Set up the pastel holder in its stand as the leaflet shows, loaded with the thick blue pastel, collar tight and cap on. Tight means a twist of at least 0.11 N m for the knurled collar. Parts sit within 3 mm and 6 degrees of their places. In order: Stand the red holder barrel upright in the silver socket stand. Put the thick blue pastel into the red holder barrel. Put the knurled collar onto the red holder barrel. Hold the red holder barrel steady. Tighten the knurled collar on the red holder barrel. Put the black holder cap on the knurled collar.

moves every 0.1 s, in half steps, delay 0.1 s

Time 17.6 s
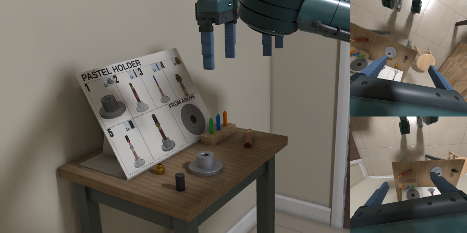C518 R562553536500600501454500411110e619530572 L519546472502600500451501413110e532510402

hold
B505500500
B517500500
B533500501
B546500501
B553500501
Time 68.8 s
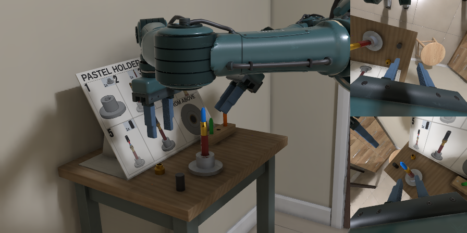C518 R521585516435571472474514596032e601548591 L484584477502600500435501424046e500528403

R508522506494484528500 L484528544
R506526506494484528500 L484528544500500500503
R503528503494486528500 L486528544
R500530500495488527500 L489530541500500500497
R494530500495488524500e533546491 L491530539
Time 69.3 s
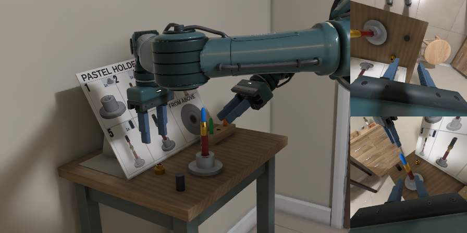C518 R523591517424550460459510591032e617556593 L480592489503600499435501424049e499532416

R489528500497488523500 L492530538
R486528497495490521500e520548483 L494530537
R485526493497490520500e516548476 L495528532
R483526491497492517500 L497528528
R482522490497494514500 L498528527501500501503
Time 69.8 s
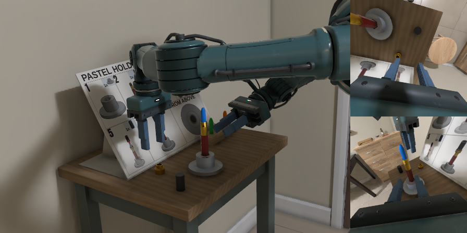C518 R520599515420534450448503585032e624568589 L478600498502600499435501424046e500537427

R480522491498494510500e495534480 L501528524
R479518490498496507500 L502524523500500500496
R478516488498498504500 L502522520
R476514487 L504522516
R476512487 L504520513
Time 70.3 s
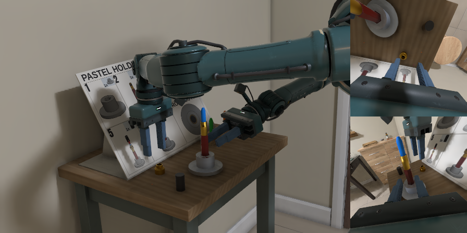C518 R514604512420527447445501583032e620577583 L479607505503600499435501424045e501541435

R476510487 L504518513
R479508487e485520484 L505516511
R480506488 L505514509
R485504490 L506510506
R487502493 L504508504
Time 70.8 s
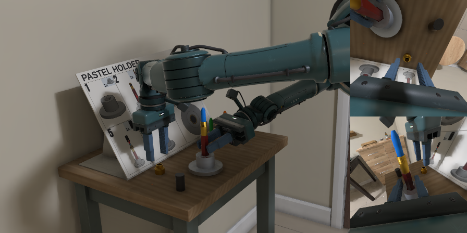C518 R508606509420527447445501583032e615581580 L480611507502600500435501424045e502543438

R490500493 L503506503
R490500496 L501504501
hold
hold
hold
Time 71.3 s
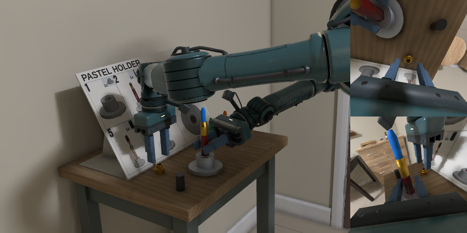C518 R507606508420527447445501583032e614582579 L481612508502600500435501424045e503544438

hold
hold
Re506508494
R501500499
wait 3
L500504500500500500503
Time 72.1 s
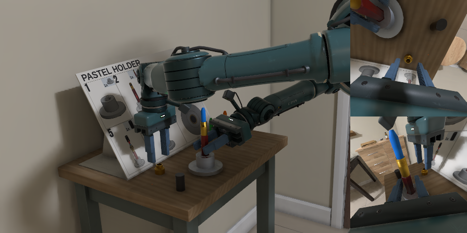C518 R507606508420527447445501583032e614583578 L481612508502600500435501424045e503544438

L499506501500500500497
L499512501
L500516500500500500494
L501520499
L500520500
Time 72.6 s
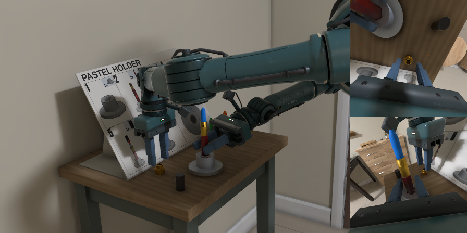C518 R507606508420527447445501583032e614583578 L480615508502600500435501424040e503545439

L501522501
L501522501501500501497
L500520500501500501507
L500518500
L499514501
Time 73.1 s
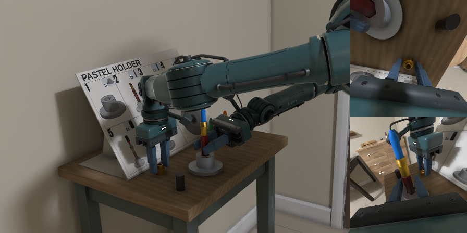C518 R507606508420527447445501583032e614583578 L481621508502600500435501424037e504548439

L499508501
L500504500
hold
hold
hold
L500500500500500500497
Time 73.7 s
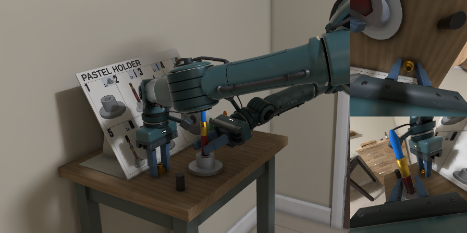C518 R507606508420527447445501583032e614583578 L481622508502600500435501424037e504549440

hold
L500500500500500500497
L500500500500500500497
L500500500500500500497
L500500500500500500497
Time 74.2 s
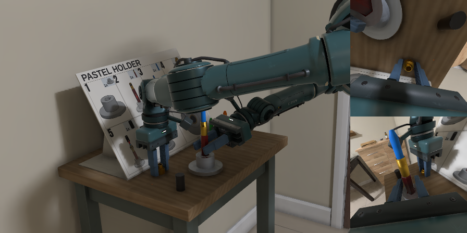C518 R507606508420527447445501583032e614583578 L481622508502600500435501424030e504549440

L500500500500500500497
L500500500500500500497
L500500500500500500497
hold
L500500500500500500497
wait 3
L500488500
L500476500
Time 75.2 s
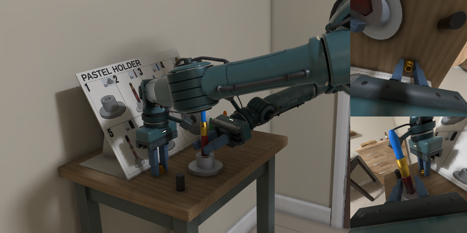C518 R507606508420527447445501583032e614583578 L481622508502600500435501424025e504549440

L500464500
L500456500
L500448500
L500442500
L500436500499490499500
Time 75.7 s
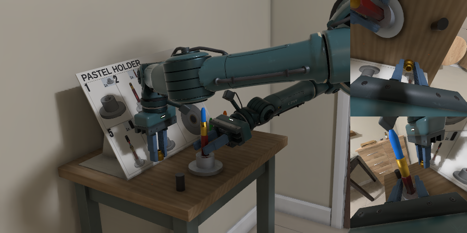C518 R507606508420527447445501583032e614583578 L481611508502600500435501424025e503544438

L500432500499478499500
L503430500500472500500
L504432499500472500500
L507436502500470500500
L508442503500470500500
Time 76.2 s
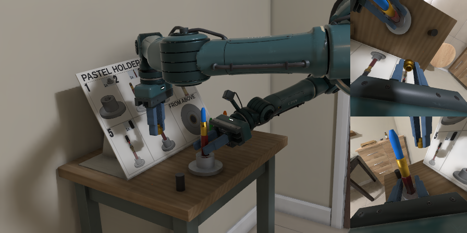C518 R507606508420527447445501583032e614583578 L482591508502600501455501411025e501534436

L513450502500470500500
L511456500500468500500
L513462499500466500500
L514466500499466499500e501476499
L517472500499466499500
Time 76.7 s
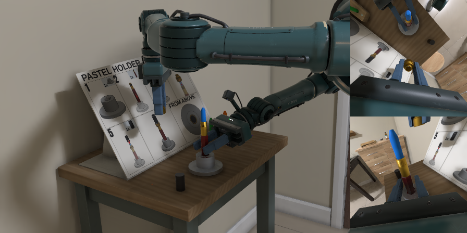C518 R507606508420527447445501583032e614583578 L485581508501600501481501402025e501529436

L518474502500466500500
L520480500500466500500
L520482500500466500500
L520486500500464500500
L520488500500464500500
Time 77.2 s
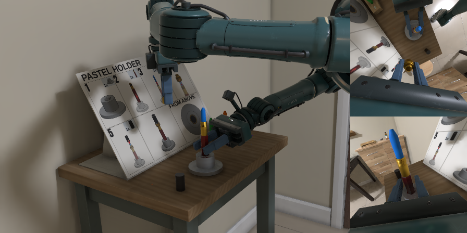C518 R507606508420527447445501583032e614582578 L491575508501600501513501401025e501525436

L521490502500464500500
L521494502501462499500
L521496502501462499500
L521496499500462500500
L523496500500462500500
